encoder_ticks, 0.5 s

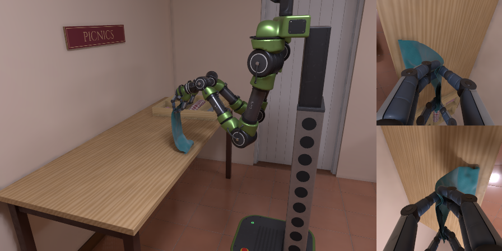R joints -25 11 126 -19 -68 -163, 592 -44 262, 50 8 -86, -86 -5 -50, 0, tips 0 -6 146, 12 5 147, -12 5 148. L joints -21 9 129 -19 -70 -164, 584 81 266, 50 -6 -86, 87 0 50, 0, tips 0 5 147, 12 -6 147, -12 -6 148. Torso joints 638. Base. Camera -78 1477 726, 36 -87 -34, -93 -38 -3
1767,2169,3478,1829,1274,193,0,0,-6,146,12,5,147,-12,5,148,1808,2148,3518,1837,1255,185,0,0,5,147,12,-6,147,-12,-6,148,638,0,0,2048

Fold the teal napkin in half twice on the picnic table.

1787,2177,3388,1836,1358,207,0,0,11,137,12,-6,141,-12,-11,140,1832,2157,3428,1852,1333,195,0,0,-14,137,12,7,141,-12,9,141,638,0,0,2048
